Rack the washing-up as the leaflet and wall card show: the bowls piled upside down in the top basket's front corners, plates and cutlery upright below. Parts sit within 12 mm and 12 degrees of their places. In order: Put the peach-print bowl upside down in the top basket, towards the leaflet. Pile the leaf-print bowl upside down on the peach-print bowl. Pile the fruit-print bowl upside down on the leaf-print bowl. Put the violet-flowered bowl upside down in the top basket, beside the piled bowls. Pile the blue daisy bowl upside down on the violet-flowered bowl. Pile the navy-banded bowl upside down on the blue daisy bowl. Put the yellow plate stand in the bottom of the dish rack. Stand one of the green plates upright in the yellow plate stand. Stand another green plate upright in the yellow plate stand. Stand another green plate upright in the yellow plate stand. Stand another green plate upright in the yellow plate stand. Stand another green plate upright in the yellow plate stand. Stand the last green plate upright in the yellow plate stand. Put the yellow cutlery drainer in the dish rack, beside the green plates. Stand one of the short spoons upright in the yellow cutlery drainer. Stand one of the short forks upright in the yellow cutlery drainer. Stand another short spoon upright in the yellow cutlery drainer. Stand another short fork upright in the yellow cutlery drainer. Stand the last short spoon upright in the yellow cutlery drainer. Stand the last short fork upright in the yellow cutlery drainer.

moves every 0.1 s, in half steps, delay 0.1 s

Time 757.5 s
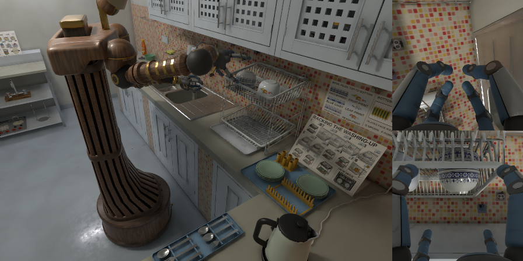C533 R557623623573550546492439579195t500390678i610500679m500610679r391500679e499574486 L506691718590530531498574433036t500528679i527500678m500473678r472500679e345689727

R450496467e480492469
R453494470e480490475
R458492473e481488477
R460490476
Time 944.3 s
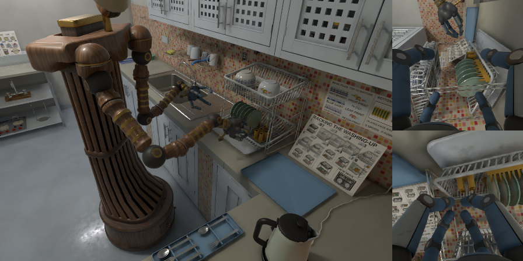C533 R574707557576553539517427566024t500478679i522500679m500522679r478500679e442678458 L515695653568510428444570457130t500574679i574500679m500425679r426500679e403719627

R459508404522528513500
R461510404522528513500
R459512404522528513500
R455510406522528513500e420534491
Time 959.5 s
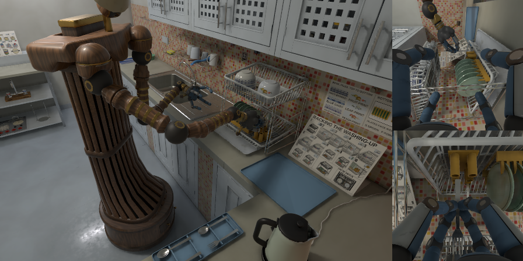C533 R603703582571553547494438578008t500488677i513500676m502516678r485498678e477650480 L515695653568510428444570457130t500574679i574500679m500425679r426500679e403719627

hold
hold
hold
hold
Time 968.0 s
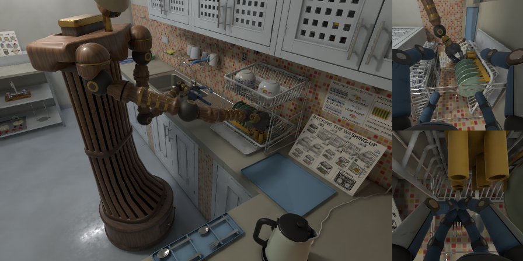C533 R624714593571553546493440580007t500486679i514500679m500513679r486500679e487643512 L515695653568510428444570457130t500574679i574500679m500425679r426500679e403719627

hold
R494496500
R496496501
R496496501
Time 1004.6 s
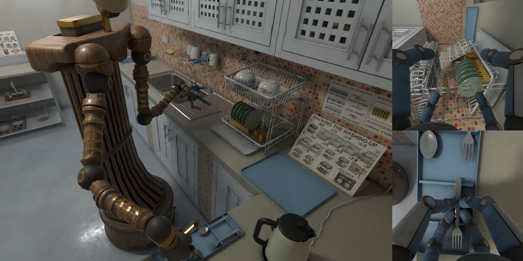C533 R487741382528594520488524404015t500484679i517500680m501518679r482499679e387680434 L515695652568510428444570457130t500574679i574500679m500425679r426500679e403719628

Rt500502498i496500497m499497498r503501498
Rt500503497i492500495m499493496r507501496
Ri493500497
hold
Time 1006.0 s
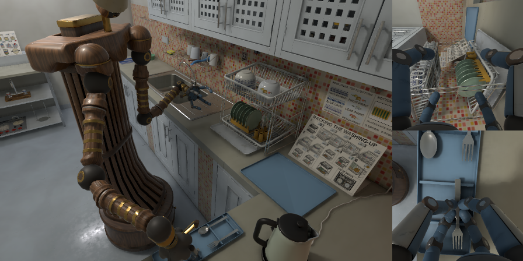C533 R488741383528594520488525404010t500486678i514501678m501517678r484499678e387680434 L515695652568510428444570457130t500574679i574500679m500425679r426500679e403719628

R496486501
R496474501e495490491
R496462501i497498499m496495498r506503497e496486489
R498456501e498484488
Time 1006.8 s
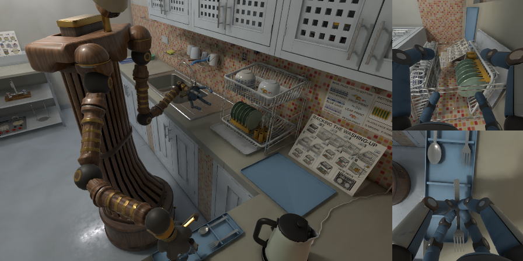C533 R487731382528594520488524404010t500486678i514500678m502516678r484499678e386676431 L515695652568510428444570457130t500574679i574500679m500425679r426500679e403719628

hold
R499492504499498498500
R501466521499484498500
R502440540497472497500
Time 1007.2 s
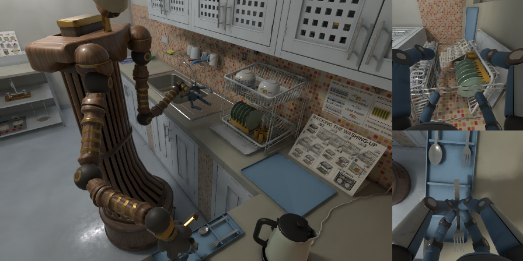C533 R488728384527594522493524403010t500486678i514500678m501516678r484499678e386676431 L515695652568510428444570457130t500574679i574500679m500425679r426500679e403719628

R511440564490468495500
R518458585484468491500e483518512
R525470597483470487500e480526522
R526472601483472487500e486530526
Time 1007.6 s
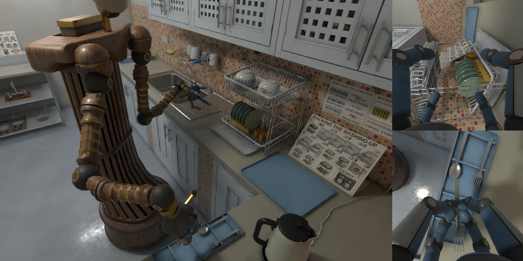C533 R492718401529594517517513402010t500486678i514500678m501516678r484499678e381680434 L515695652568510428444570457130t500574679i574500679m500425679r426500679e403719628

R527474603481472488500e489532528
R522476603480472486500e491530527
R524474602480470486500e494526524
R524474602483470487500e501520519
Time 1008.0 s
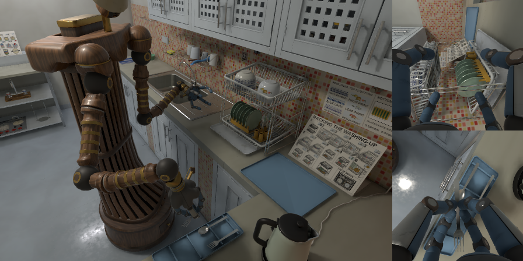C533 R498712423536593509538494408010t500486678i514500678m501516678r484499678e379686440 L515695652568510428444570457130t500574679i574500679m500425679r426500679e403719628

R525474599483472487500e504516518
R529476598480472486500e508514516
R531478597480472486500e512512510
R530480595483472487500e515508507
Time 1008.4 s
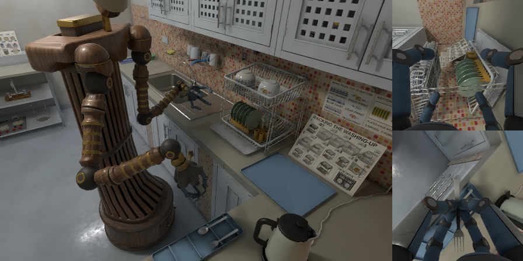C533 R505707444544590503556476421010t500486678i514500678m501516678r484499678e380690443 L515695652568510428444570457130t500574679i574500679m500425679r426500679e403719628

R532482593483470487500t499500500i498497499m496496498r505503498e520506508
R532486593481470488500i499498499m496497498r504503498e522504507
R530486589481470488500m496496498r505503497e524502502
R531484585482470485500t500501500i498498499m496495498r506503497e525500499
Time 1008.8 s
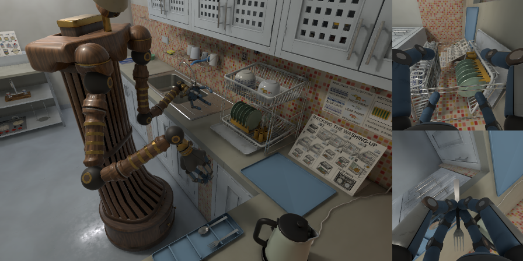C533 R512704464551586500569459440011t500486678i514499678m501516678r484499679e385690444 L515695652568510428444570457130t500574679i574500679m500425679r426500679e403719628

R531486585483470487500t500502499i496501498m499496498r506501497e527498499
R531488585483472487500r505501498e533494498
R535492585482472485500t500501499i497501498m499497498r504501498e538494499
R538494586480470486500i498500499m498498499e542494499
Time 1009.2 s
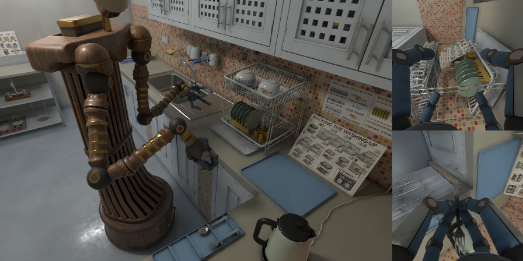C533 R520702483559580501575445463009t500487677i512500677m502516678r484498678e393689443 L515695652568510428444570457130t500574679i574500679m500425679r426500679e403719628

R536492587481470488500m498497499e547492500
R534490588483470487500t500501500i497500499r505502498e549490501
R534490583482470485500m498496498r505502497e549488501
R538490580480470486500e554484502
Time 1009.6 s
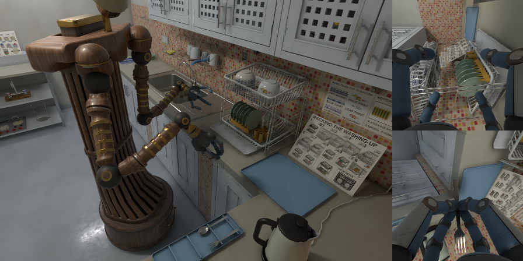C533 R529700502566575504575434490009t500488677i512501678m502516678r484498678e404687443 L515695653568510428444570457130t500574679i574500679m500425679r426500679e403719628

R544492580482472485500e561482503
R551494582482472485500e566480506
R551496577480470486500e567478508
R552494573480470486500e565474508
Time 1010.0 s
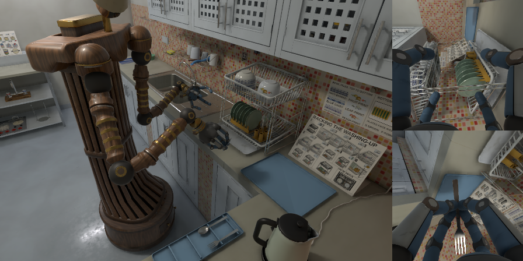C533 R541699520572569508567428517008t500488677i512501678m502516678r484498678e419682445 L515695653568510428444570457130t500574679i574500679m500425679r426500679e403719628

R552498573482472485500e564474513
R554502574482472485500
R556500573482470485500
R558496572482470485500
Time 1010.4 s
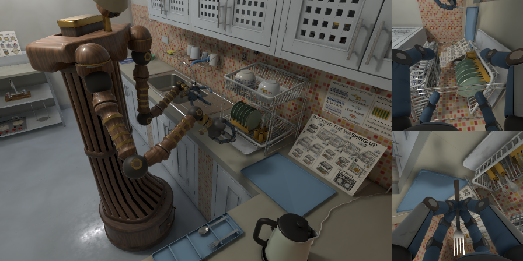C533 R554699537576563515553426541008t500488677i512501678m502516678r485498678e435676448 L515695653568510428444570457130t500574679i574500679m500425679r426500679e403719628

R559498570482472485500e570462522
R564500564482472485500
R566498563480470486500
R566498565482470485500
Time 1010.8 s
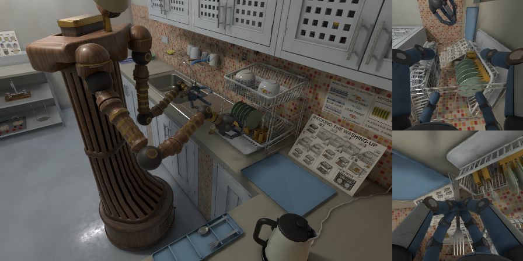C533 R568699552578558523534430562008t500488677i512501678m502516678r485498678e450667454 L515695653568510428444570457130t500574679i574500679m500425679r426500679e403719628

R567500567482472485500e564454536
R566502565483472487500e566450540
R573504561488470490500e564446543
R494498496500502500500e497502499
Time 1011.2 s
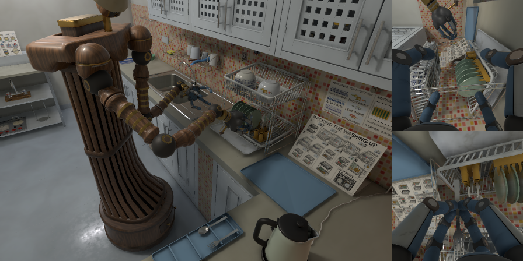C533 R584700568577554533512437576008t500488677i512501678m502516678r485498678e465656463 L515695653568510428444570457130t500574679i574500679m500425679r426500679e403719627

hold
R478492480504506501500i498499498
hold
hold
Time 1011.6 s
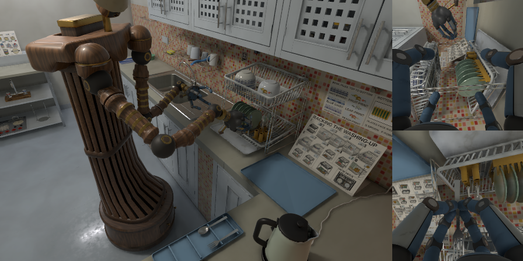C533 R579699564578555530518435574008t500488677i512500677m502516678r485498678e461659461 L514695653568510428444570457130t500574679i574500679m500425679r426500679e403719627

R521500511499494498500i498500499m498497499r503502499
R539500526496486495500t500499500i499500500m498498499
R545502535496482495500
R546504534496480495500
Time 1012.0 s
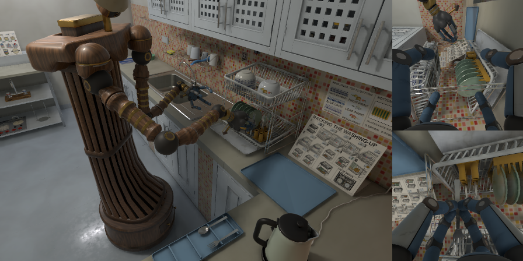C533 R587700570577554535510436576009t500487677i512500677m502516678r484498678e467655465 L515695653568510428444570457130t500574679i574500679m500425679r426500679e403719627

R559512540497476497500
R484494491503506501500
R453486470
hold
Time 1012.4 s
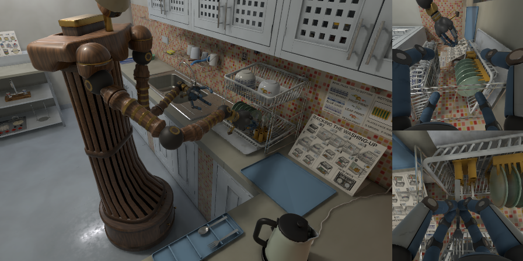C533 R588700571576554536509436576010t500487677i512500677m502516678r485498678e467655465 L515695653568510427444570457130t500574679i574500679m500425679r426500679e403719628

Rt500501500
hold
R498500501i498500499m498497498
Rm498496498r504502498
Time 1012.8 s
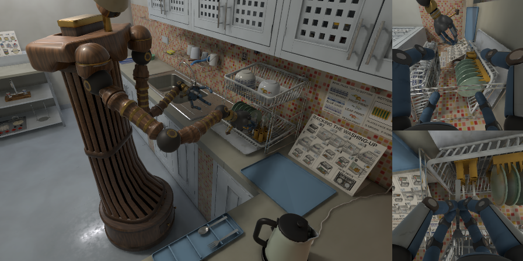C533 R588700571576554536509436576009t500487677i512500677m502516678r485498678e467655466 L515695653568510428444570457130t500574679i574500679m500425679r426500679e403719627

Rt500501499i497500498
hold
hold
R508504505497496499500
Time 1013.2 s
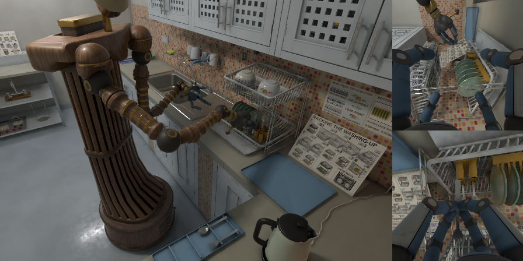C533 R588700571576554536509436576009t500488677i511500677m502516678r485498678e467655466 L515695653568510428444570457130t500574679i574500679m500425679r426500679e403719627

R524510513497490497500e523474515
R551514528497480497500
R571516538499476498500
R567508539500484500500
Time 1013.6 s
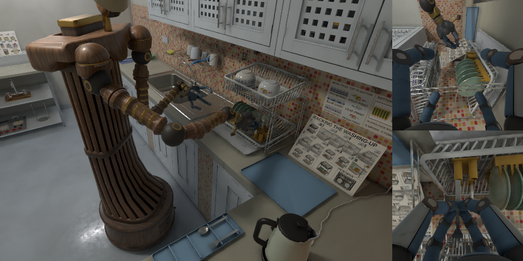C533 R599704577572553545498437578009t500488677i511500677m502516678r485498678e475646473 L515695653568510428444570457130t500574679i574500679m500425679r426500679e403719627

R548500532500492500500
R521496518
R503494503
hold
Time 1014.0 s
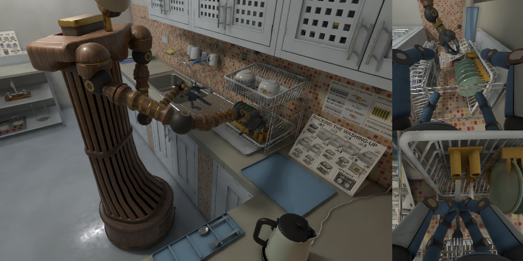C533 R605704582570553547495437578009t500488677i511500677m502516678r485498678e481641480 L515695653568510428444570457130t500574679i574500679m500425679r426500679e403719627

hold
hold
hold
hold
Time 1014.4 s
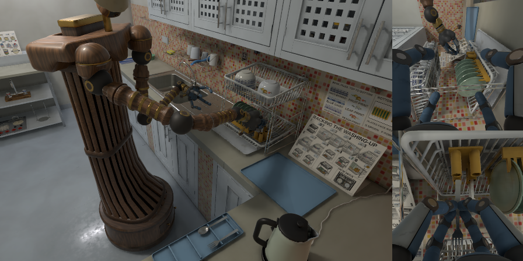C533 R605704581570553547495437578009t500488677i511500677m502516678r485498678e481641480 L515695653568510428444570457130t500574679i574500679m500425679r426500679e403719627

R495498498
hold
hold
hold
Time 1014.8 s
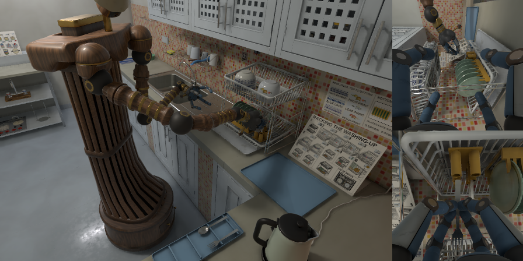C533 R605704581570553547495437578009t500488677i511500677m502516678r485498678e480641480 L515695653568510428444570457130t500574679i574500679m500425679r426500679e403719627

R497498499
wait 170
R515498512497498497500
R534498524494498496500
R537500527494498496500
R528502519497498497500
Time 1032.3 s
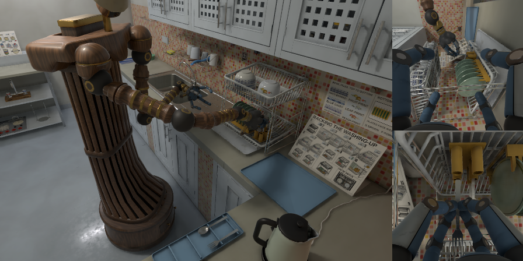C533 R610705585571553547493440579009t500488677i511500677m502516678r485498678e484638488 L515695653568510428444570457130t500574679i574500679m500425679r426500679e403719627

R517504511
R508510504
R499518498
R492522496
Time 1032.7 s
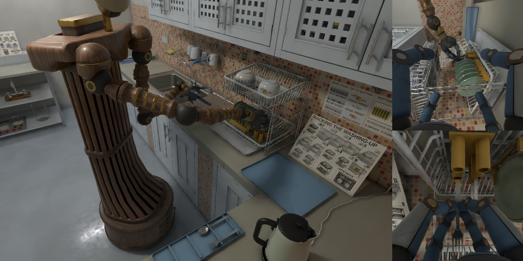C533 R615707587571553547492440580009t500488677i511500677m502516678r485498678e486638493 L515695653568510428444570457130t500574679i574500679m500425679r426500679e403719627

R487518494
R484510491
R484510491
R487514492
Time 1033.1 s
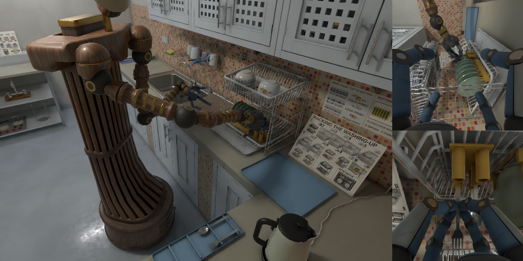C533 R613711586571553547492441580009t500488677i511500677m502516678r485498678e484642491 L515695653568510428444570457130t500574679i574500679m500425679r426500679e403719627

R494518496
R498520501
R499514503t500497501i502500500m498499499r501502499
Rt500491501i509500501m498505500r494502500
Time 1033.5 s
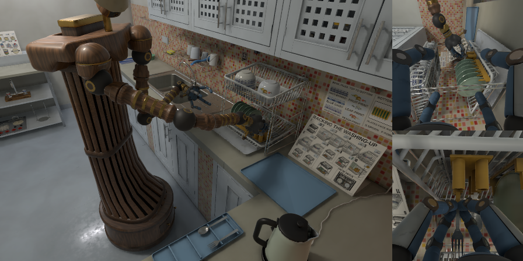C533 R612716586571553547492440580009t500487677i511500677m502516678r485498678e483644493 L515695653568510428444570457130t500574679i574500679m500425679r426500679e403719627

Rt500488502i513500502m498509501r490502501
Rt500490501i512500502m498509501r490502501
Rm499507501
Rm500503501
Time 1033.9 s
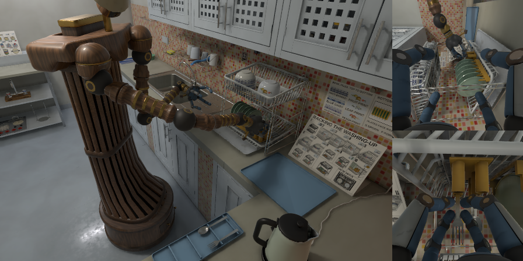C533 R612716586571553547492440580029t500476679i523500678m500524678r476500679e483644493 L515695653568510428444570457130t500574679i574500679m500425679r426500679e403719627

Rr499500500
hold
hold
R493498498
R484498491
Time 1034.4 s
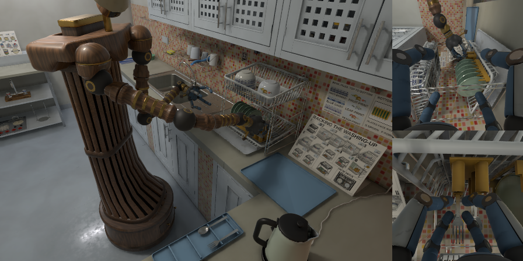C533 R612716586571553547492440580032t500475679i525500679m500526679r474500679e483644493 L515695653568510428444570457130t500574679i574500679m500425679r426500679e403719627

R476496485e493502475
R472496482e490504472
R473496484t500502500i498500500m500497500r503500500
R485496493t500508500i492500500m500491500r508500500
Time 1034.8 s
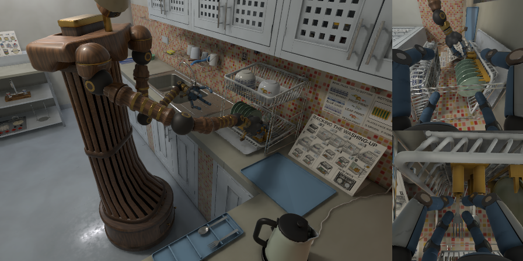C533 R607715582571553547492440580031t500475679i525500679m500526679r474500679e480647486 L515695653568510428444570457130t500574679i574500679m500425679r426500679e403719627

R496496499500502500500t500511500i489500500m500488499r512500500
R499492503t500503499i495500498m500494497r505500498
R499492503502502499500t500501500i498500499m500497499r502500499
Rt500501500i499500500m500499500r501500500
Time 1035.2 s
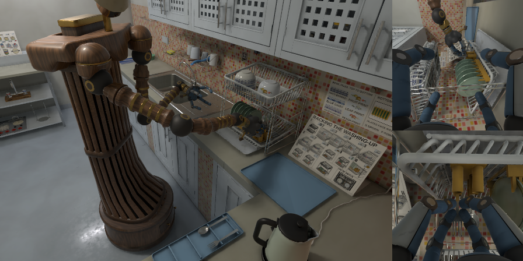C533 R607714583572553546493440580015t500482678i517500678m500516677r483500678e480648485 L515695653568510428444570457130t500574679i574500679m500425679r426500679e403719627

Rt500504499i495500499m500496499r505500499
R497496497500500500500t500501501i500500501m500500501r501500501
Rt500500501i500499500m499500500r501500500
R497498499t500502499i497500498m500496498r503500498
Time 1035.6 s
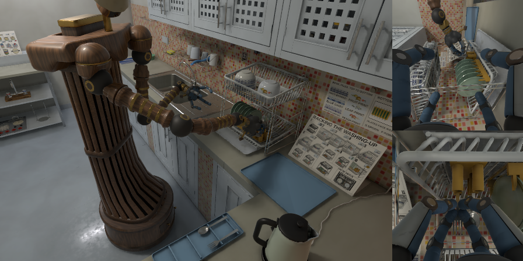C533 R607714582572553546493440580012t500484679i516500678m500516678r485500679e480648485 L515695653568510428444570457130t500574679i574500679m500425679r426500679e403719627

Rt500503500i498500501m500498501r502500501
R497498499t500503499i497500499m500497499r503500499
R499498498t500508496i490500494m500490494r511500494
R500498500t500501499i498500499m500498499r503500499
Rt500499501i501500502m500502502r498500501
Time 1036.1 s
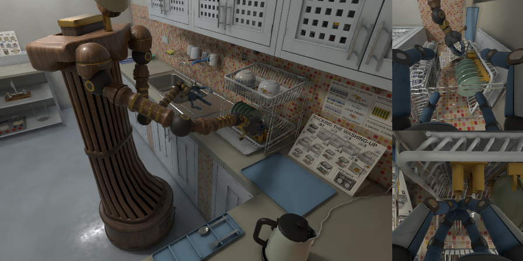C533 R607714582572553546493440580003t500488677i512500676m500511677r489500677e480647486 L515695653568510428444570457130t500574679i574500679m500425679r426500679e403719627

R498496501r498500502
R499496498499500503500m500501501
hold
R500496500500500500500
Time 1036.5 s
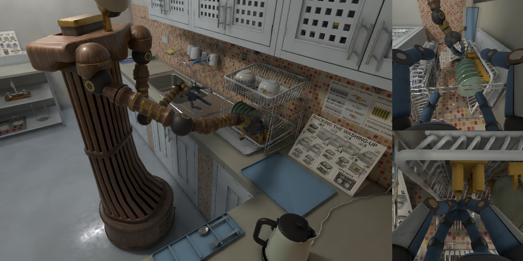C533 R608714583571554546493440580008t500486679i514500679m500514679r486500679e481646486 L515695653568510428444570457130t500574679i574500679m500425679r426500679e403719627

R506498506
R512498510
R515498512
R516498509
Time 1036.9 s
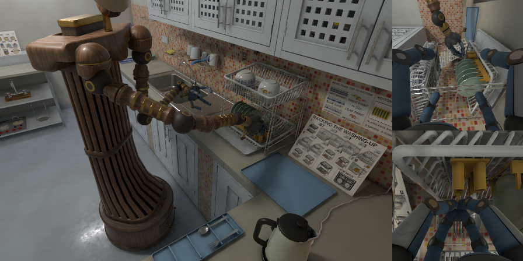C533 R610714585571553546493440580008t500486679i514500679m500514679r486500679e483644491 L515695653568510428444570457130t500574679i574500679m500425679r426500679e403719627

R513498508
R511498507
R508498504
R504496505
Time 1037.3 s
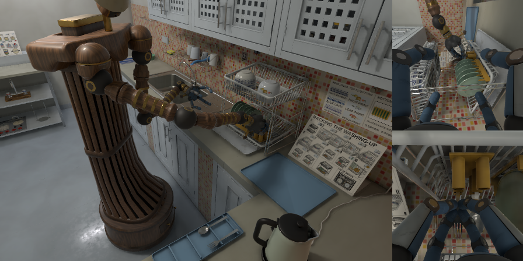C533 R614714586571553546493440580008t500486679i514500679m500514679r486500679e485642495 L515695653568510428444570457130t500574679i574500679m500425679r426500679e403719627

R501496504
R499496503
hold
hold
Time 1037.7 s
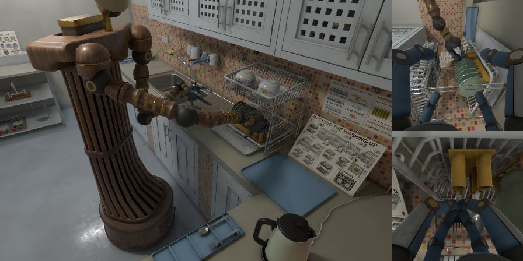C533 R615714587571553546493440580008t500486679i514500679m500514679r486500679e485641497 L515695653568510428444570457130t500574679i574500679m500425679r426500679e403719627

hold
hold
hold
R495496498
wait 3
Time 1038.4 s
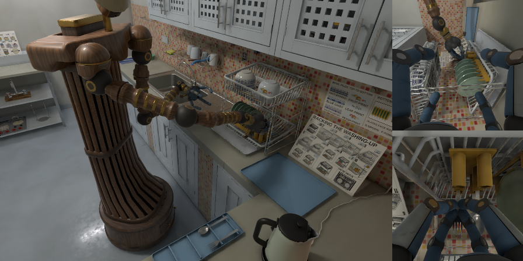C533 R615714587571553546493440580008t500486679i514500679m500514679r486500679e485641496 L515695653568510428444570457130t500574679i574500679m500425679r426500679e403719627

hold
R498498501
hold
R498498501
hold
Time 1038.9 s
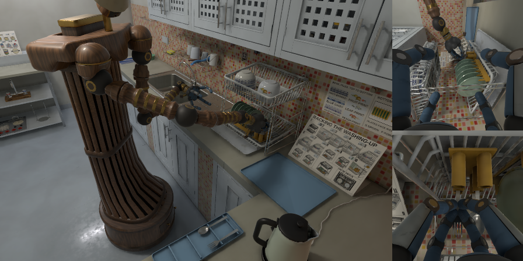C533 R615714587571553546493440580008t500486679i514500679m500514679r486500679e485641497 L515695653568510428444570457130t500574679i574500679m500425679r426500679e403719627

R498496501
hold
R495498498
R481500488
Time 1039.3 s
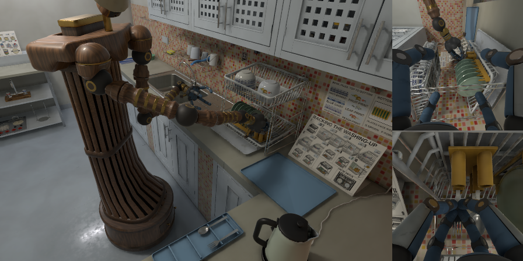C533 R616714588571553546493440580008t500486679i514500679m500514679r486500679e486641498 L515695653568510428444570457130t500574679i574500679m500425679r426500679e403719627

R465498479t500497500i503500500m500502500r497500500
R446486469t500492500i508500500m500508500r492500500
R435474462t500492500i508500500r492500500
R430470459
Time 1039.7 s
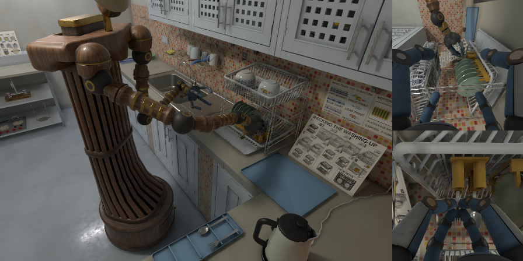C533 R606711581571553545494440580019t500480679i519500679m500519679r481500679e479647482 L515695653568510427444570457130t500574679i574500679m500425679r426500679e403719627

R427474458e463508422
R429476458e462504424
R434478460m500501500r499500500e463502435
R458488477e478500463
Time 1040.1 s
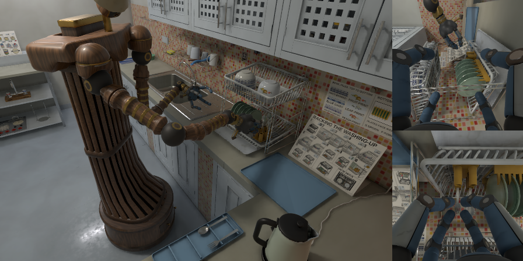C533 R590706572572553545494440580024t500478679i522500679m500522679r478500679e470649465 L515695653568510428444570457130t500574679i574500679m500425679r426500679e403719628

R485496493e497496491
Re505494502
hold
hold
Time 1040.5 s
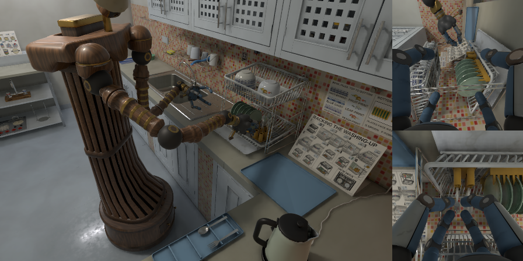C533 R589705571571553546494440580025t500478679i522500679m500522679r478500679e469649464 L515695653568510428444570457130t500574679i574500679m500425679r426500679e403719628

hold
R481492460510512505500
R463486422519524510500
R454484408521528511500e428550443
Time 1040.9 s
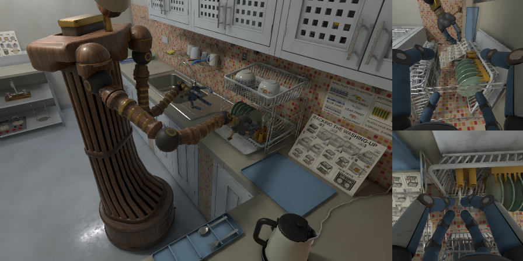C533 R585704563573553543503435576025t500478679i522500679m500522679r478500679e462654457 L515695653568510427444570457130t500574679i574500679m500425679r426500679e403719627

R451486411521530511500e425548451
R449490412521530511500e422548454
R451490411521528511500e419546459
R453492411521528511500e421542465
